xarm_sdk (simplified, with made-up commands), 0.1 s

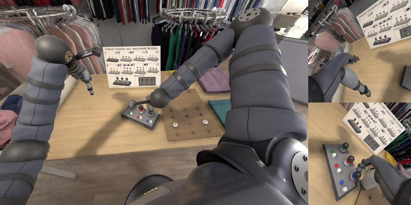R 444 -190 87, 0 0 -100, 97 -25 0, 25, tips 15 27 124, 24 67 126, 6 67 125, -10 40 66, -21 39 59. L 609 47 238, 0 0 -100, -100 0 0, 96, tips 15 12 123, 21 -106 124, 4 -106 125, -13 -107 122, -28 -104 102. Base. Camera 120 -37 545, 59 -32 -74, -47 -88 0
right.set_servo_cartesian([443.8, -189.8, 86.8, -179.9, 0.0, 75.7])
right.set_gripper_position(220)
right.move_thumb(15.2, 27.4, 124.5)
right.move_index(23.7, 66.9, 125.5)
right.move_middle(6.3, 67.5, 125.2)
right.move_ring(-10.0, 40.2, 65.6)
right.move_little(-21.3, 39.0, 59.3)
left.set_servo_cartesian([609.0, 47.1, 237.7, 179.9, 0.0, -90.0])
left.set_gripper_position(850)
left.move_thumb(15.0, 12.0, 123.1)
left.move_index(21.1, -105.6, 124.2)
left.move_middle(4.0, -106.2, 125.3)
left.move_ring(-12.6, -106.9, 121.5)
left.move_little(-28.1, -104.4, 102.2)
base.move(0.0, 0.0, 0.0)

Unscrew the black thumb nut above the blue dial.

right.set_servo_cartesian([444.6, -190.2, 86.8, -179.9, 0.0, 75.7])
right.set_gripper_position(49)
right.move_thumb(15.7, 35.4, 122.5)
right.move_index(23.2, 62.3, 124.2)
right.move_middle(6.3, 63.0, 123.9)
right.move_ring(-9.9, 40.2, 63.4)
right.move_little(-20.8, 39.0, 57.1)
left.set_servo_cartesian([609.1, 47.0, 237.5, 179.9, 0.0, -90.0])
